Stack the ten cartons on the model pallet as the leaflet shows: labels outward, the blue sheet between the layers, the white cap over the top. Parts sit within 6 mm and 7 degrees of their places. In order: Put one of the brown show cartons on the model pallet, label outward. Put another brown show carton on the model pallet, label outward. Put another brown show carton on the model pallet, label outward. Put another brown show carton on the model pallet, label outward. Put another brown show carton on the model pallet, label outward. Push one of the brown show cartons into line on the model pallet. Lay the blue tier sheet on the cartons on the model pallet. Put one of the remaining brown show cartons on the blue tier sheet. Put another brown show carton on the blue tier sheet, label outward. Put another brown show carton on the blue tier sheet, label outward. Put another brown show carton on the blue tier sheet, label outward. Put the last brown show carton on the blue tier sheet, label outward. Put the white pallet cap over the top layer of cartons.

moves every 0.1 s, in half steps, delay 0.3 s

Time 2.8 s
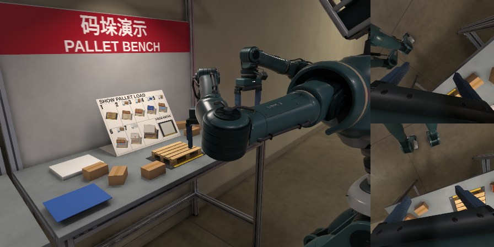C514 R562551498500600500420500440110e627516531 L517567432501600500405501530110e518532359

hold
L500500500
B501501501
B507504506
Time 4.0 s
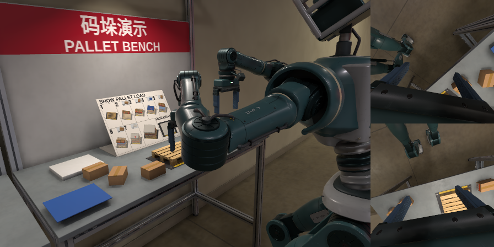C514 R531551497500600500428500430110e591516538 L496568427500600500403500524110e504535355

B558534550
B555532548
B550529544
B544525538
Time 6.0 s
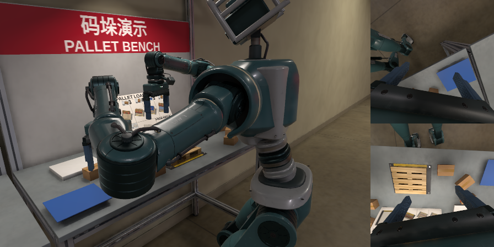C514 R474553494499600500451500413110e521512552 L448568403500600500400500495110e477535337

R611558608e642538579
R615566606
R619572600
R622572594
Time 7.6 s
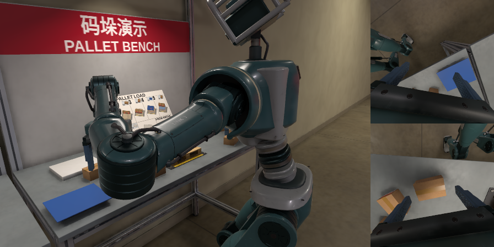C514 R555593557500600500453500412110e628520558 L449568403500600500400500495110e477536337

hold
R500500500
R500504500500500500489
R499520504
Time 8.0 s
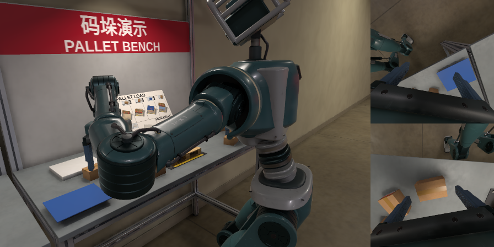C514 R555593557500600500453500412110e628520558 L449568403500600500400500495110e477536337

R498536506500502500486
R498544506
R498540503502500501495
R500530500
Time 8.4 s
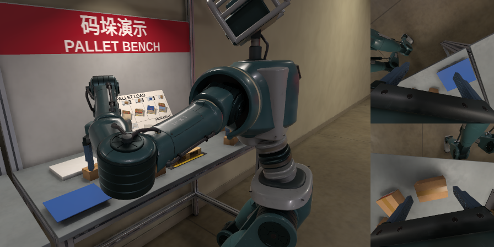C514 R555596558500600500453500412095e627520559 L449568403500600500400500495110e477536337

R500518500
R500508500
hold
R500500500
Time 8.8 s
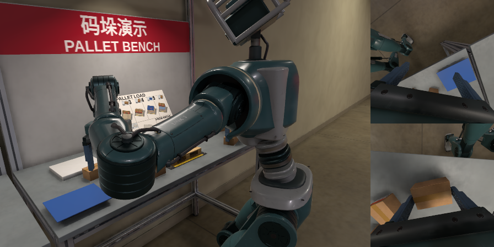C514 R555603558500600500453500412090e625521560 L449568403500600500400500495110e477536337

R500500500500500500488
hold
hold
hold
hold
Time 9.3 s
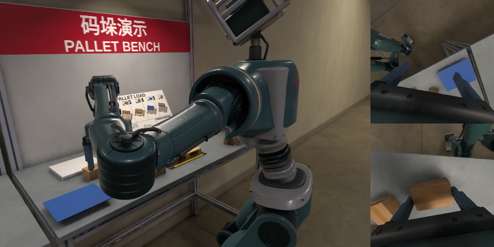C514 R555603558500600500453500412086e625521560 L449568403500600500400500495110e477536337

R500502500500500500494
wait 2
R486492496500502500500 L497500512500500500471e489502510
R467482488500504500500 L491502528e471524529
R433468478500508500500 L483508556e447556559
R405456466500512500500 L475518582e432560582
R383448459498514499500 L467528601e428538592
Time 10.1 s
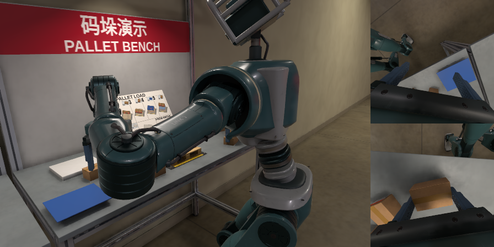C514 R553602558500600501452500412082e623521562 L448568404500600500400500495105e474537339

R374450455498516499500 L465538611e434514590
R371464452500516500500 L466550614e441500586
R370478451501516503500e347516526 L466558614e449492586
R370492451499516502500 L466562614e457500591
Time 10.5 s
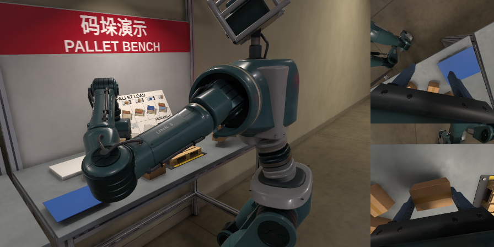C514 R536594552500600500446500416082e608526571 L444571419500600500400500495081e463546353

R370498451499516502500 L467560612502502501500e467514598
R378502453500514500500 L470552605
R392500460501512503500 L473542592
R420500472501510503500 L479528568
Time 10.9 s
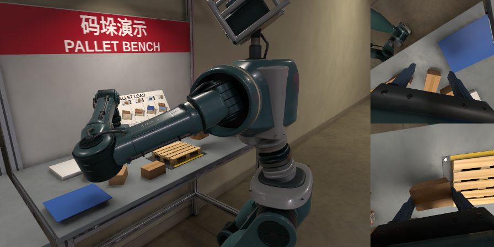C514 R506589541501600500435500424082e568531576 L436584445500600499400500495081e450547377

R449500483 L487518542
R477500492499502502500 L493510517
hold
R502500501500502500500
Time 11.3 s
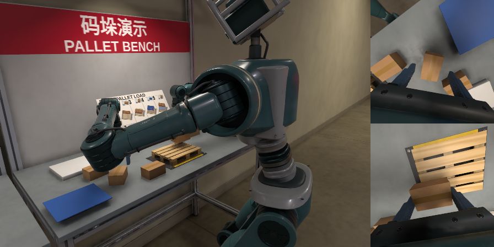C514 R486589533501600500429501429082e550533572 L431591462500600499400500496081e448549391

L500500500
hold
R500500500
hold
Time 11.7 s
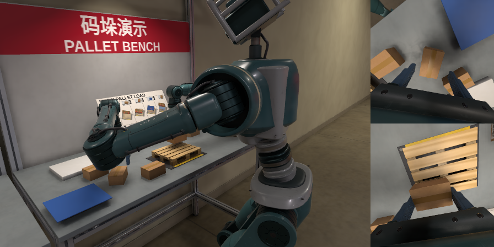C514 R484589533500600500429500430082e549533571 L430592463500600500400500496081e448550392

R498508499500498500500 L500510500500498500490
R498522499 L501530496500496500500
R498528499500498500500 L499546494501494498491
R498524499 L499548494
R498516499 L501540498500498500495
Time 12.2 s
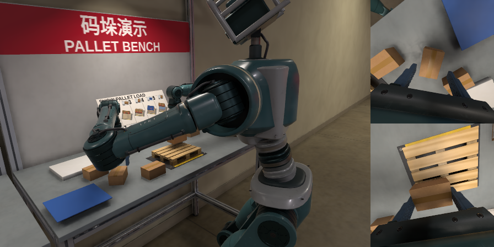C514 R484591533500600500429500430082e549534571 L430595463500600500400500495071e449551391

R500510500 L501528498
L500514500
hold
L500502500
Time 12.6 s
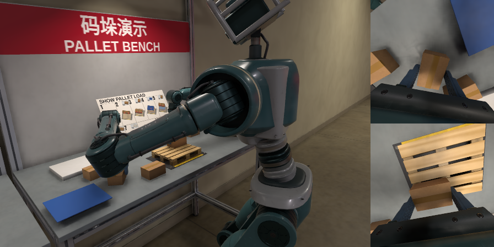C514 R484595532500600500429500429082e549536571 L430603462500600500400500493062e450554390

R499502502500500500514 L500500500500500500488
R499502502500500500509 L500500500
hold
hold
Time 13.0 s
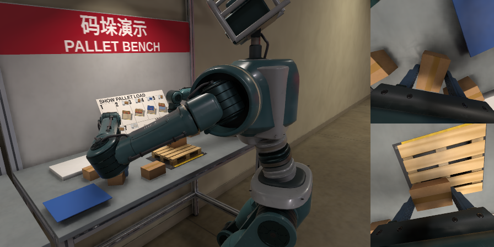C514 R484595532500600501429500429085e548536571 L430604462500600500400500493055e450555390

L500500500500500500494
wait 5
R503500499
hold
R500500500
hold
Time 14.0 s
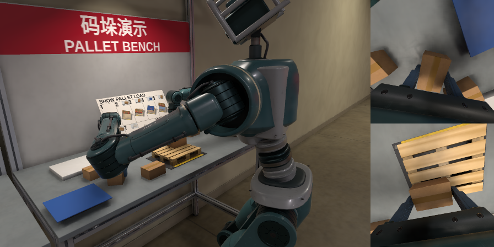C514 R484595532500600500429500429091e549536571 L430604462500600500400500493054e450555390

R500496500 L502496501500498500500
R500480500 L504480505500492500500
R502462504500498500500 L508458513500484500500
R508454517500492500500 L519430526500470500500
R516458537500484500490 L527410539500456500500e481458536
R525474567498474499500 L537418553500440500500e479446546
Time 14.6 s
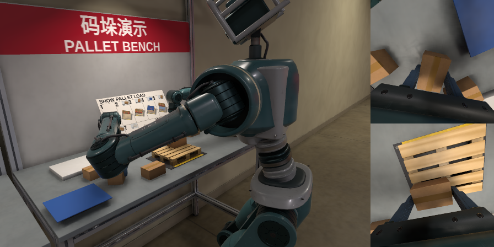C514 R484592533500600501429500429091e549534571 L431601463500600500401500489054e450554391

R535490592500464500500 L543440562500428500500e482444553
R545498618500456500500 L549470568500420500500e493470562
R550498631500448500500 L550488569500416500500e502490563
R555498639500444500500 L550500569501414498500e505490565
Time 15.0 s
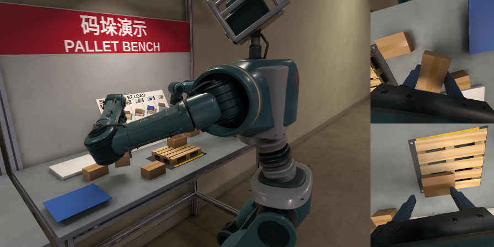C514 R488585543500600500440500420081e559531575 L437586472500600500411500455054e446544400

R556502637500444500500 L548500570501414498500e508490568
R556504637501444498500 L549500571500416500500e514500569
R555508639501444498500 L551500572500416500500e521508574
R552512639502444501500 L549500571502416501500e525508571
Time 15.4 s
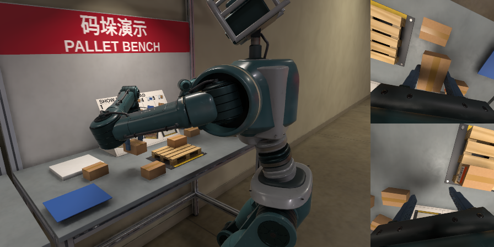C514 R497585566500600500468500405081e572529577 L446583485500600500445500417054e446542411

R552516639502444501500 L548500570502416501500e529508569
R553520638503444499500 L547500567500416500500e533508567
R553522635503446499500 L545500566500420500500e535504566
R545522618503452499500 L541500558500432500500
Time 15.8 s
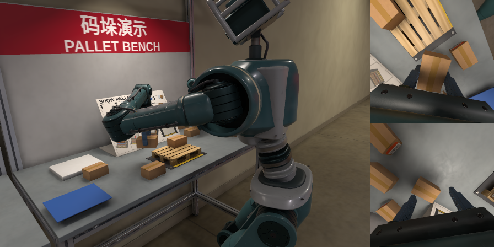C514 R510587598500600499512499401081e582529577 L457583501500600500509500400054e452543429

R537520596501460498500 L534500546502444501500
R524514566501472498500 L522500531502460501500
R513508539502482501500 L512500518502476501500
R503504517 L504498508
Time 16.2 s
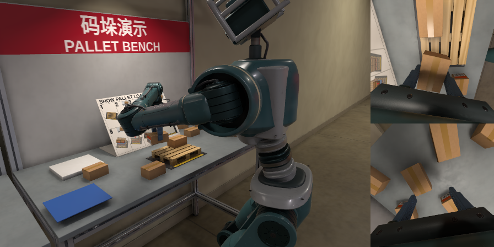C514 R520591624500600500546500411081e577530577 L466583514500600499559499419054e459544442

R501502506
L500500500500500500500
hold
hold
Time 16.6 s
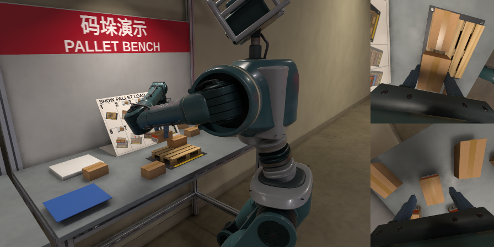C514 R523593632500600500556500417081e574531577 L468583517500600500570500429054e461544444

hold
R495506497 L505514503515502484500
R489512495500500500490 L510530507528504468500
R487520494 L505542503526502472500
R489526495500500500488 L503542502514500485500
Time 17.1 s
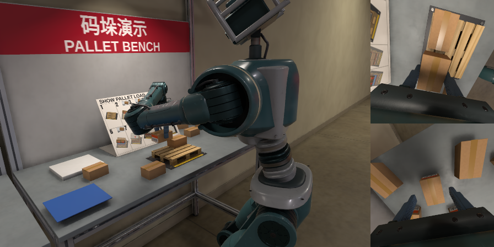C514 R523593632500600500555500417081e574531577 L469584518503600503570500428054e460546443

R497530498 L505540503503500495500
R497532501 L507542504
R499532502 L507542504
R499526502500498500496 L505528503
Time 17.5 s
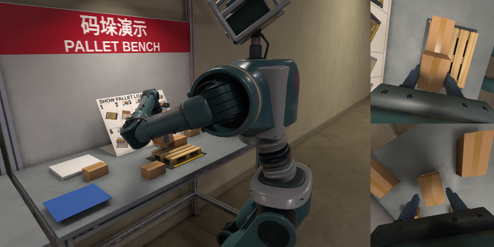C514 R521597630499600500556501417066e572533576 L470589518519596519569501428055e459554435

R500516500
R497510501500500500488 L502518501501500498514
L503518499501500498509
R500502500
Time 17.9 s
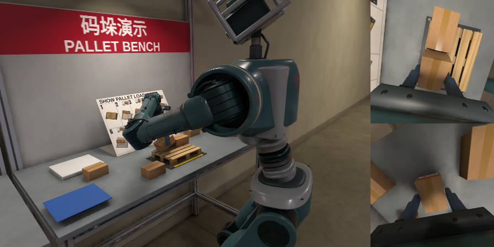C514 R521603631500600500556500417062e571535576 L471592519516597515569500428055e460554437

L500498500
R500502500499500497494
hold
R500502500500500500500
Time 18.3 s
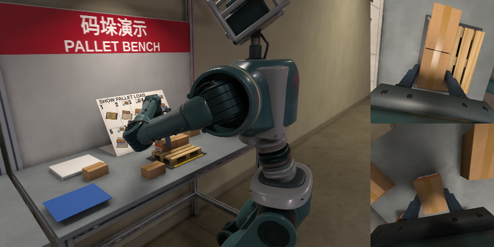C514 R521603631499600500556501417054e571535576 L471595519517597516569500428064e460556436

hold
hold
R499482490501504498500e512484503 L500480500
R495460478500508500500 L498462499500502500500
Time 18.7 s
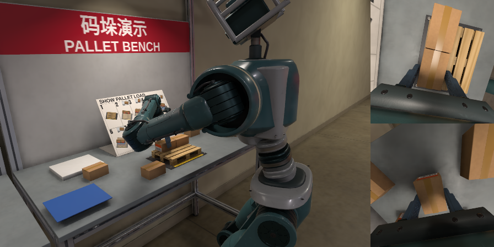C514 R521603631500600500556500417054e571535576 L471594519517597516569500428064e460555436

R488426456500514500500 L493454493499506502500
R482408433498522499500 L481464485495512504540
R476408405500532500500 L463478476493522507540e483468493
R471426383499538502500 L448492463492532509540
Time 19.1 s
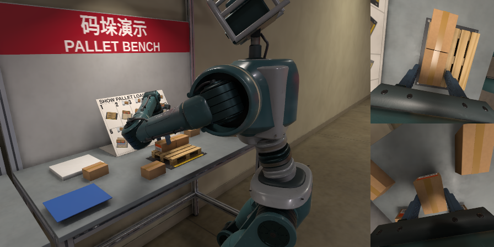C514 R520598628500600501552501415054e574533577 L471590519517597516568500427064e460554437

R467456368497544501500 L431500452491540513532
R463484363498546499500e507494500 L421502446491546518500
R463498359498546499500e497494501 L415500444492550519500
R465498357497546501500 L413500443492552519500
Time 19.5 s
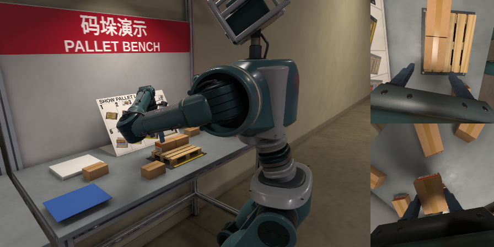C514 R514580604500600501527501404054e585527577 L460586511512599507551500414095e455547434

R465498357497548501500 L415500444496552514500
R462502358498548499500 L416502445500552507500
R462502358498546499500 L416504445501552503500
R462502358497546501500e427500498 L417508443500552500500
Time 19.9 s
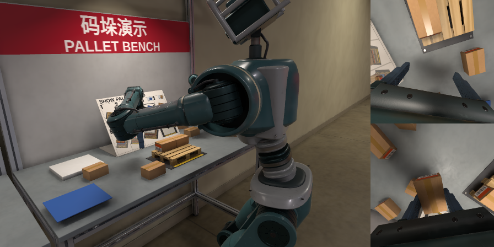C514 R508580579500600501499501400054e584526577 L445586501502600500521500402109e452543428

R462502360499548502500 L421512446500552500500
R462500360499548502500 L421516446500552500500
R465500364497544501500 L421518448499552502500
R467500375497542501500 L424520452500550500500e494488480
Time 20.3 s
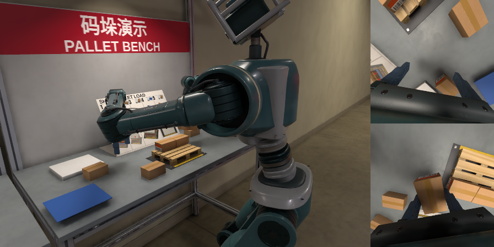C514 R500580550500600501466501406054e572527577 L428587490501600500484500401109e448541419

R472500393500536500500 L435518457500542500500
R478500414500528500500 L448514463502534501500
R485506442500520500500 L466510475501524503500
R491512466497512501500 L478506486499514502500
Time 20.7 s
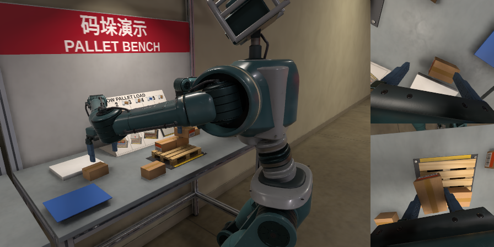C514 R493580521500600501436501423054e548529571 L410591478501600500448500415109e446539412

R495510485497506501500 L492504495
L497500498500502500500
L500500500
hold
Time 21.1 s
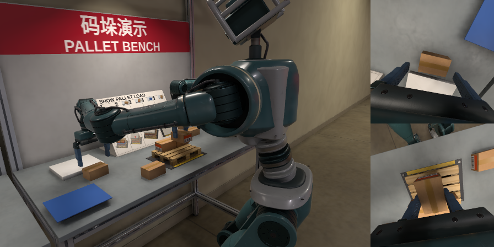C514 R490582512500600500429500430054e541531568 L405593475500600500438500422109e446539412

R500502500
R498516499 L501506496500498500500
R498534499502498501500 L500512493500498500490
R498546499e498514496 L498522492500496500500
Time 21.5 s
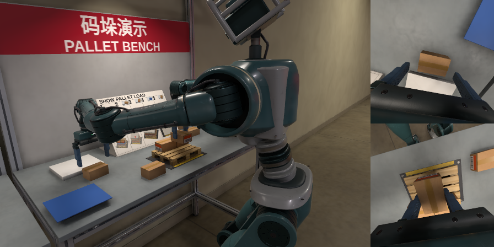C514 R490582512500600500429500430054e541531568 L405593474500600500438500422109e446539411

R498548499 L497528493500498500489
R496538502 L499532494
R495526504 L501530498
R495514504 L502526501
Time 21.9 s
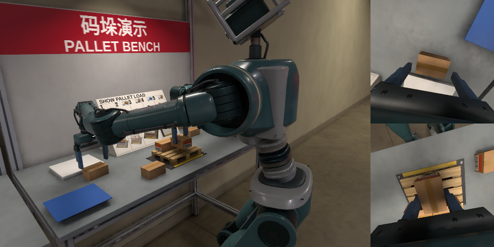C514 R490591512500600500429500429054e540534567 L405597473500600500439500421095e446541410

R498508503 L500524500500500500495
L500516500
L500510500
hold
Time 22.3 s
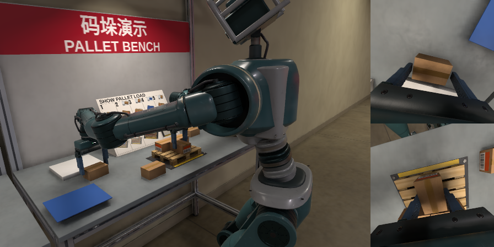C514 R489595512500600500429500429054e541536567 L405602473500600500439500421090e447544411

hold
R500500500500500500514 L500500500500498500488
R500500500500500500509
L500500500500500500500
